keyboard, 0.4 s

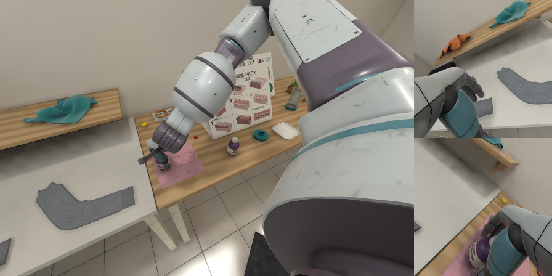R -197 529 395, 0 100 0, -63 0 78, 71, tips 21 12 153, 30 103 155, 5 103 154. L -507 377 21, 0 100 0, 76 0 -66, 84, tips 21 -6 154, 30 -110 154, 6 -110 154. Base. Head -49 45. Camera 572, 0 70 71, 100 0 0

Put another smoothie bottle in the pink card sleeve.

R> d1 r52 w3
